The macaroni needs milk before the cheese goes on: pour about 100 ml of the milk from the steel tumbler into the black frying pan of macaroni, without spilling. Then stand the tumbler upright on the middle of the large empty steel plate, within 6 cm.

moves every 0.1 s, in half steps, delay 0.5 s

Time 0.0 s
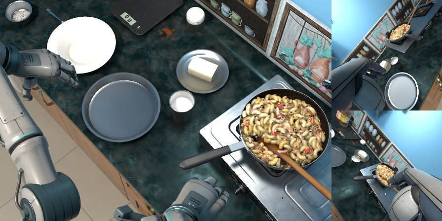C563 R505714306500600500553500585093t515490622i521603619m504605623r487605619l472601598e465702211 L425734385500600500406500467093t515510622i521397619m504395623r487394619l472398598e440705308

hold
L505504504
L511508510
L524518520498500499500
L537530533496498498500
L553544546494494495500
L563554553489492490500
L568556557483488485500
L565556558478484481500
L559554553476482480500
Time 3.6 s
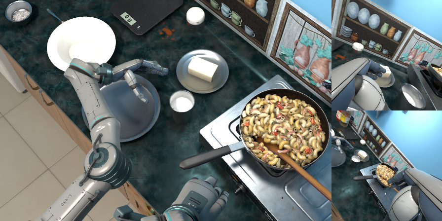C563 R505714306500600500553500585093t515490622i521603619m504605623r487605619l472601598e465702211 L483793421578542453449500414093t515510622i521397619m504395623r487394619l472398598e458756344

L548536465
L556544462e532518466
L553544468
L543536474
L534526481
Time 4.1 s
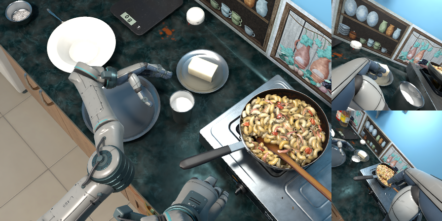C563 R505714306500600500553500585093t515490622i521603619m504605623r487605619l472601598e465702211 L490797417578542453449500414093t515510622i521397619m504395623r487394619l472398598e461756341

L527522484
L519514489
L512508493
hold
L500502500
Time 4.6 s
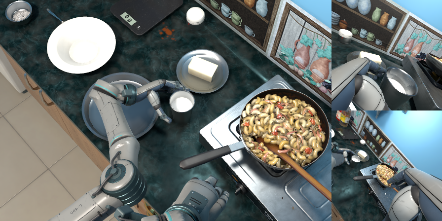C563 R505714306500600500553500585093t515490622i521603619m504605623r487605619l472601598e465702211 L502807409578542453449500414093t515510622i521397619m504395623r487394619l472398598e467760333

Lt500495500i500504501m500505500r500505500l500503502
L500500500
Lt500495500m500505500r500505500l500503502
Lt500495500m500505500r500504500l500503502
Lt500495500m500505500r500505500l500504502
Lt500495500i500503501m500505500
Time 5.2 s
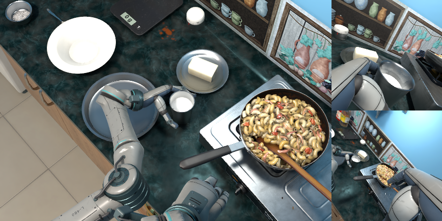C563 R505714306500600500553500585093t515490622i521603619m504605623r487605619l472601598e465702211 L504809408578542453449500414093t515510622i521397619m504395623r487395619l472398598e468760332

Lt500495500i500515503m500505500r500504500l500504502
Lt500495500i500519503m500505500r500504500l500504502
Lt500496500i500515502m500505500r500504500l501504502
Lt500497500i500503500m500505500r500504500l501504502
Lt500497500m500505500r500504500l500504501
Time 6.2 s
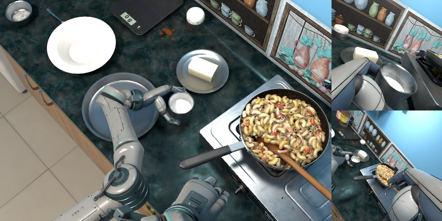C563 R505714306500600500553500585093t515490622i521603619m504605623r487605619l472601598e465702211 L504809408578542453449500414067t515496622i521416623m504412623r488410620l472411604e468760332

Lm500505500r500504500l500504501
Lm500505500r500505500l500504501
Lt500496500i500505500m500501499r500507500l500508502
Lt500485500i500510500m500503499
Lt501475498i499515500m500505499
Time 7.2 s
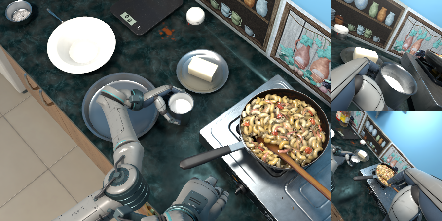C563 R505714306500600500553500585093t515490622i521603619m504605623r487605619l472601598e465702211 L504809408578542453449500414058t516493623i521420623m504421623r488422620l472422607e468760332

L499426497
L499426497e502472486
L498426499
L500438500
L499450502
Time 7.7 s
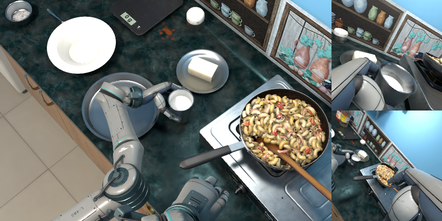C563 R505714306500600500553500585093t515490622i521603619m504605623r487605619l472601598e465702211 L504801408578542453449499414057t516493623i521421623m504422623r487423619l472427608e469755330

L501464503
L502480501
L500492500
Lt499472494
hold
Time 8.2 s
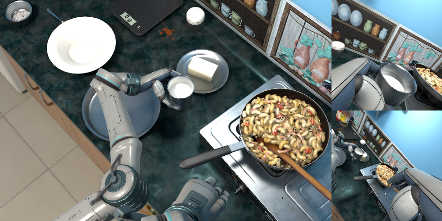C563 R505714306500600500553500585093t515490622i521603619m504605623r487605619l472601598e465702211 L504783408578542453449499414056t516493623i521421623m504422623r487423619l472427608e468748327

hold
L507490499
L516480499
L536468495
L553458492503500499500
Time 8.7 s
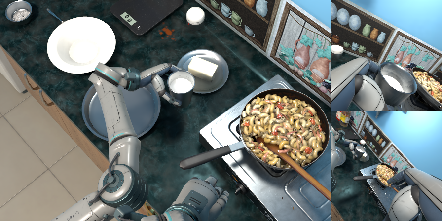C563 R505714306500600500553500585093t515490622i521603619m504605623r487605619l472601598e465702211 L504779408578542453449500414056t515493623i521421623m504422623r487423619l472427608e468747327

L571454490506500501500
L586454488510500503500
L598456485516500503500e512506475
L599462483521500503500
L604468483522500504500
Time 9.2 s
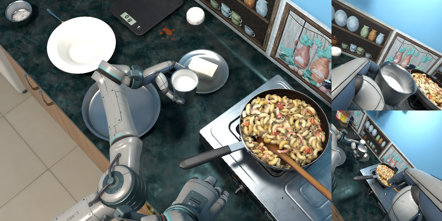C563 R505714306500600500553500585093t515490622i521603619m504605623r487605619l472601598e464702211 L510774407578542453448500414057t515493623i521421623m504422623r487422619l472427608e469745325

L607472485526500506500
L604480486531500506500
L600486486535500506500
L584492487537498507500
L568494488538498505500
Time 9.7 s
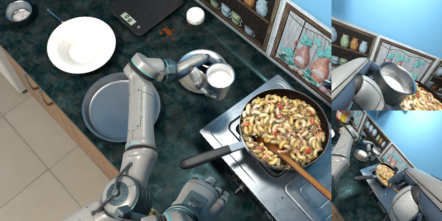C563 R505714306500600500553500585093t515490622i521603619m504605623r487605619l472601598e465703211 L538762404575552460447511416056t515493623i521421623m504422623r487422619l472427608e471746319

L549494490538498505500
L533496491535498506500
L518498495531500506500
L510498498524500505500
L503500499519500502500
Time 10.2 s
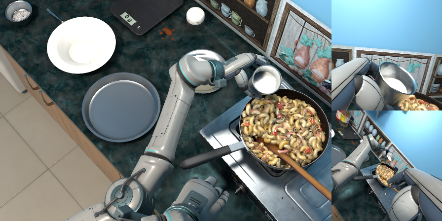C563 R505714306500600500553500585093t515490622i521603619m504605623r487605619l472601598e465703211 L563759401571566478445534423056t515493623i521421623m504422623r487422619l472427608e472750320

L501500498514500502500
L500500500511498501500
L498500499511498501500
L498500499512500503500
L501500498512500503500
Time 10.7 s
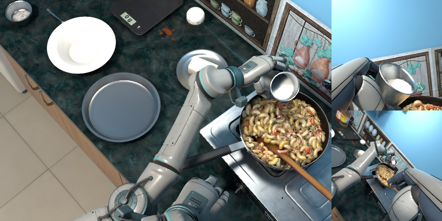C563 R505714306500600500553500585093t515490622i521603619m504605623r487605619l472601598e465703211 L568759400568573496443550434056t515493623i521421623m504422623r487422619l472427608e474751317

L501500498512500503500
L499500497510500503500e506510492
L498500499511500501500
L500500500513500502500
L501502498512500503500
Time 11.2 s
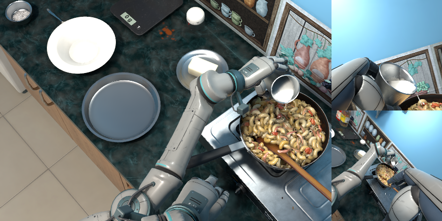C563 R505714306500600500553500585093t515490622i521603619m504605623r487605619l472601598e465703211 L568760401567574505443555440056t515493623i521421623m504422623r487422619l472427608e475752314

L499502497510500503500
L499500497511500501500
L497500496513500502500
L499502497512500503500
L499502497512500503500
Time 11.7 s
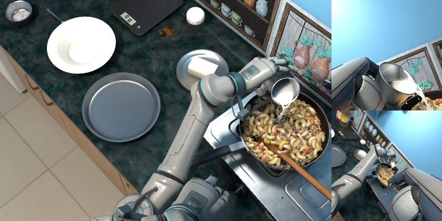C563 R505714306500600500553500585093t515490622i521603619m504605623r487605619l472601598e465702211 L568761401565575513441560446056t515493623i521421623m504422623r487422619l472427608e476754312

L499504497512500503500
L499504497510500503500
L502502496511500501500
L499502497513500502500
L499504497512500503500
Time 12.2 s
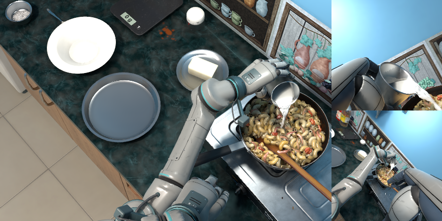C563 R505714306500600500553500585093t515490622i521603619m504605623r487605619l472601598e465702211 L568761400564575520440564452056t515493623i521421623m504422623r487422619l472427608e477755309

L502502496510500503500
L502502496511500501500
L499504497510500503500
L499502497506500501500
hold
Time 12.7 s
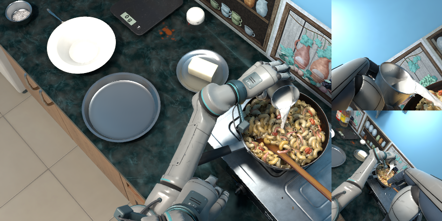C563 R505714306500600500553500585093t515490622i521603619m504605623r487605619l472601598e465702211 L568763400562573529438568460056t515493623i521421623m504422623r487422619l472427608e478757306

L500500500
hold
hold
hold
hold
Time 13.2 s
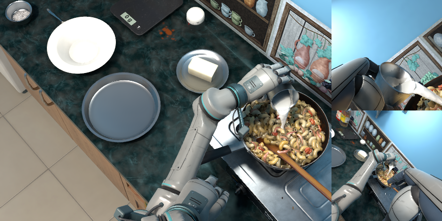C563 R505714306500600500553500585093t515490622i521603619m504605623r487605619l472601598e465702211 L568763400561572534438570464056t515493623i521421623m504422623r487422619l472427608e479758305

L499496502494500499500
L498492504487500498500
L498490504479500497500
L497490505471500495500
L497486505466500492500
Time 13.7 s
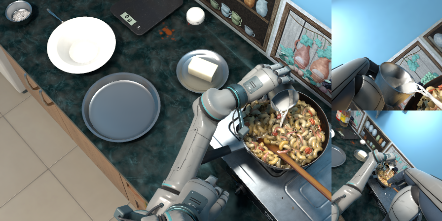C563 R505714306500600500553500585093t515490622i521603619m504605623r487605619l472601598e465702211 L568763400561572534438570464056t515493623i521421623m504422623r487422619l472427608e479758305

L497488505465500494500
L498490504465500494500
L498492504466500492500e491494527
L492494503464500492500
L480498504463500493500
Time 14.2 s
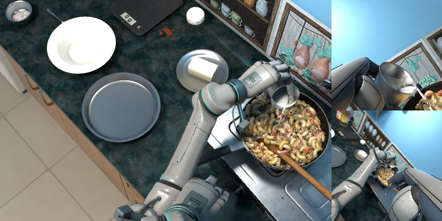C563 R505714306500600500553500585093t515490622i521603619m504605623r487605619l472601598e465702211 L568762400564575520440564452056t515493623i521421623m504422623r487422619l472427608e477753310

L459496507464500492500t501473493r500504500
L435500511466500492500
L416498513466502492500
L402500515467500495500
L391502519469498494500e495484502
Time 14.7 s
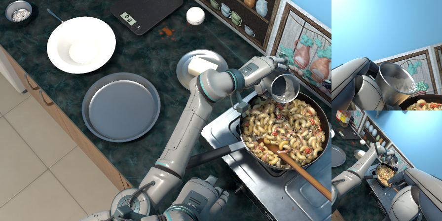C563 R505714306500600500553500585093t515490622i521603619m504605623r487605619l472601598e464702211 L566759400569572492444546431056t515493623i521421623m504422623r487422619l472427608e474750316

L389508518471500495500
L390512516474500494500
L395514516478498496500
L394518518479498497500
L390522520479498497500t499474493r501505500e482492533
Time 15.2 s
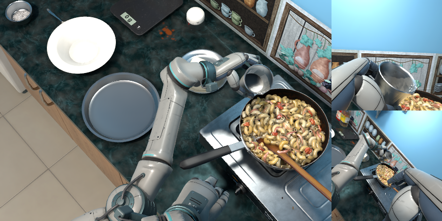C563 R505714306500600500553500585093t515490622i521603619m504605623r487605619l472601598e465702211 L546759403574562473447528420056t516492623i521420623m504421623r487422620l472427608e473745315

L391524519484498497500
L393524519486498498500
L391526519487498498500
L395528516492498498500
L399534516496498498500e471498546
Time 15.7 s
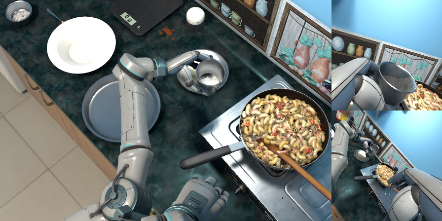C563 R505714306500600500553500585093t515490622i521603619m504605623r487605619l472601598e465702211 L517763407578550462451511414056t516492623i521420623m504421623r487422620l472427608e469741321

L404542516
L406550515500498500500
L411556515500496500500t498474493r500506499
L416566513
L428574512
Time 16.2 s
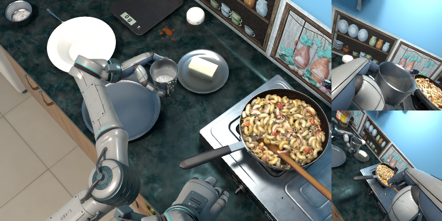C563 R505714306500600500553500585093t515490622i521603619m504605623r487605619l472601598e465702211 L485771412581543459454502411056t516491623i521420623m504421623r488422620l472427608e462739331

L446580507
L462580504
L481568502501498503500
L493550501
L498538499
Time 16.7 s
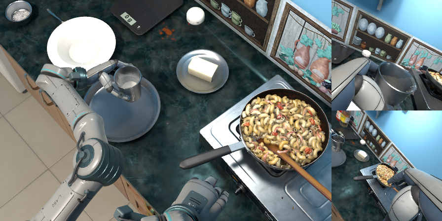C563 R505714306500600500553500585093t515490622i521603619m504605623r487605619l472601598e465702211 L464786415582543461456502410056t515491623i521420623m504421623r487422620l472427608e451741345

L498528499500500500500
L497518501
L500512500
hold
hold
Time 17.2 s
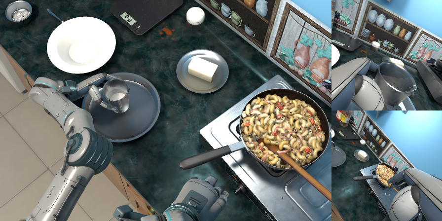C563 R505714306500600500553500585093t515490622i521603619m504605623r487605619l472601598e464702211 L457804416581543461456502410056t515491623i521420623m504421623r487422620l472427608e447748351

L500502500
hold
Lt497481497i500514499m501510498r500504500
Lt499493499i500505500m500503499r500501500
Lt500501500i500499500m500499500r500499500l500499500
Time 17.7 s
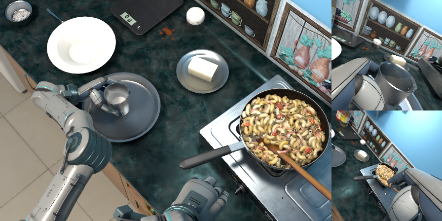C563 R505714306500600500553500585093t515490622i521603619m504605623r487605619l472601598e465702211 L456808416582543461456502410056t516491623i521420623m504421623r487422620l472427608e446749352

Lt500503500i500497500m500497500r500497500l500497500
L500502500t499505499i500496500m500495500r500495500l500494499
Lt499513498i500485498m500483500r500482499l500482496
Lt499518498i500475494m500477499r500475499l499479493
Lt499513499i500482495m500481499l499479492
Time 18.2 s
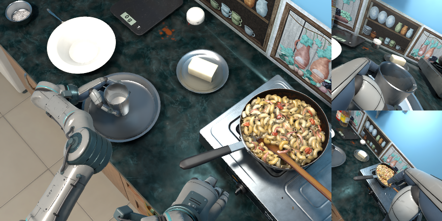C563 R505714306500600500553500585093t515490622i521603619m504605623r487605619l472601598e465702211 L456808416581543461456502410057t516492623i521419623m504421623r487422620l472427608e446750352

Lt499506500i500492498
hold
Lt500499500
L492496503l501499499
L480490508i500501500
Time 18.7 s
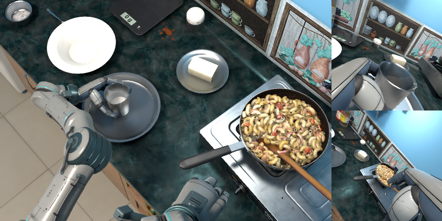C563 R505714306500600500553500585093t515490622i521603619m504605623r487605619l472601598e465702211 L456808416581543461456502410093t516508622i521399620m504401623r487400620l472408603e446750352

L463480518
L450466525
L442448528
L440432529
L448432524
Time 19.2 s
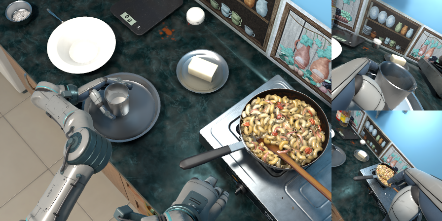C563 R505714306500600500553500585093t515490622i521603619m504605623r487605619l472601598e464702211 L454807417581543461456502410093t515510622i521396619m504395623r487394619l472399599e445749352

L460438518
L477456511
L488470506
L495486502
hold
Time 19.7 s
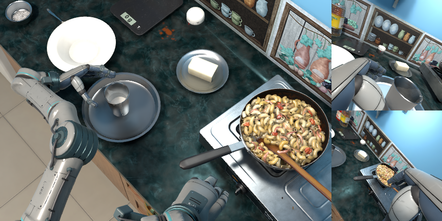C563 R505714306500600500553500585093t515490622i521603619m504605623r487605619l472601598e465702211 L441794424581543461456502410093t515510622i521397619m504395623r487394619l472399598e435746356

hold
hold
hold
hold
hold
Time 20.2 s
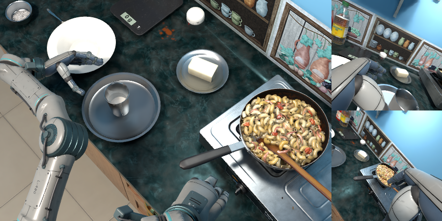C563 R505714306500600500553500585093t515490622i521603619m504605623r487605619l472601598e465702211 L436785426581543461456502410093t515510622i521397619m504395623r487394619l472399598e432744357

hold
hold
hold
hold
hold
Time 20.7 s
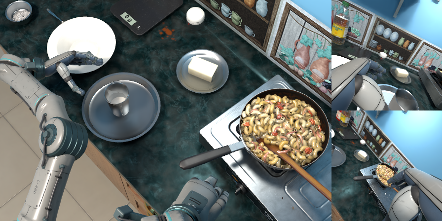C563 R505714306500600500553500585093t515490622i521603619m504605623r487605619l472601598e464702211 L436785426581543461456502410093t515510622i521397619m504395623r487394619l472399598e432744357

hold
hold
hold
hold
hold
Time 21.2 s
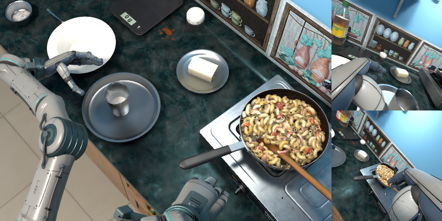C563 R505714306500600500553500585093t515490622i521603619m504605623r487605619l472601598e464702211 L436785426582543461456502410093t515510622i521397619m504395623r487394619l472399598e432744357

hold
hold
hold
hold
hold
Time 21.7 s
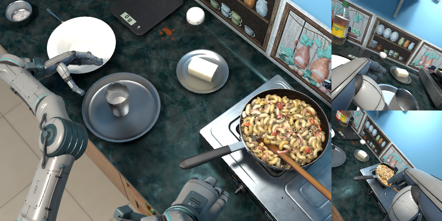C563 R505714306500600500553500585093t515490622i521603619m504605623r487605619l472601598e464702211 L436785426581543461456502410093t515510622i521397619m504395623r487394619l472399598e432744357

done
